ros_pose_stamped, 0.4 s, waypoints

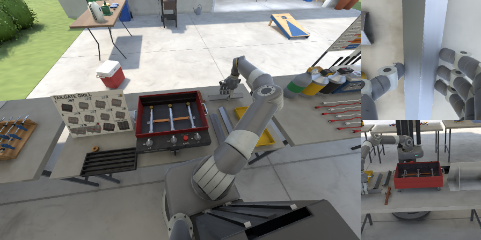R 638 -433 61, 1 0 -100, 99 -13 1, 50, tips 0 -37 176, 30 36 178, 0 36 178, -30 36 178. Base. Head -15 55. Camera 10 138 772, 55 -15 -82, -26 -97 0
pose: {position: {x: 0.6384, y: -0.4328, z: 0.0608}, orientation: {x: 0.753, y: 0.658, z: 0.001, w: 0.003}}
gripper: {position: 0.0501}
thumb: {thumb_x: 0.0000, thumb_y: -0.0375, thumb_z: 0.1756}
index: {index_x: 0.0303, index_y: 0.0361, index_z: 0.1778}
middle: {middle_x: 0.0000, middle_y: 0.0360, middle_z: 0.1779}
ring: {ring_x: -0.0303, ring_y: 0.0358, ring_z: 0.1782}
base: {forward: 0.0000, left: 0.0000, turn_left: 0.000}
head: {pan: -0.263, tilt: 0.960}

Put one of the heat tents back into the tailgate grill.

pose: {position: {x: 0.6336, y: -0.4132, z: 0.1578}, orientation: {x: 0.721, y: 0.693, z: -0.002, w: -0.002}}
gripper: {position: 0.0352}
thumb: {thumb_x: 0.0000, thumb_y: -0.0181, thumb_z: 0.1708}
index: {index_x: 0.0303, index_y: 0.0257, index_z: 0.1759}
middle: {middle_x: 0.0000, middle_y: 0.0256, middle_z: 0.1760}
ring: {ring_x: -0.0303, ring_y: 0.0245, ring_z: 0.1761}
base: {forward: 0.0001, left: 0.0000, turn_left: -0.001}
head: {pan: -0.265, tilt: 0.959}
